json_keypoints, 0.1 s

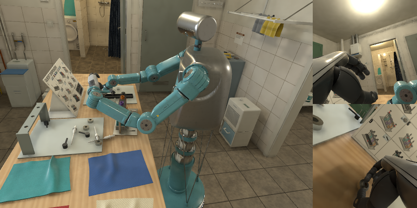R 650 -51 7, 0 0 -100, 94 33 0, 10, tips 18 29 107, 18 64 108, 6 44 64. L 573 80 266, 5 -90 -44, -61 32 -73, 40, tips 15 -19 124, 24 -75 125, 7 -74 125. Base. Camera 143 1079 740, 7 -87 -49, -99 -13 8
{"right": {"points": [649.5, -51.2, 127.3, 635.7, -56.3, 7.2, 664.0, -46.4, 7.3], "thumb": [17.9, 28.8, 106.8], "index": [17.8, 63.6, 107.7], "middle": [6.3, 43.8, 64.3]}, "left": {"points": [567.5, 187.8, 318.9, 555.1, 90.1, 244.0, 591.7, 70.5, 287.8], "thumb": [15.3, -19.3, 124.0], "index": [23.9, -75.0, 125.3], "middle": [6.6, -74.5, 124.7]}, "base": [0.0, 0.0, 0.000]}

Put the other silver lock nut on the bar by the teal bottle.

{"right": {"points": [649.6, -51.6, 136.7, 640.5, -54.9, 16.7, 659.3, -48.3, 16.8], "thumb": [17.8, 32.8, 105.0], "index": [18.7, 58.6, 105.5], "middle": [6.3, 44.3, 63.2]}, "left": {"points": [567.2, 188.0, 319.0, 554.7, 90.2, 244.1, 591.5, 70.6, 288.1], "thumb": [15.4, -19.3, 124.0], "middle": [6.6, -74.3, 124.7]}, "base": [-0.1, -0.2, 0.000]}
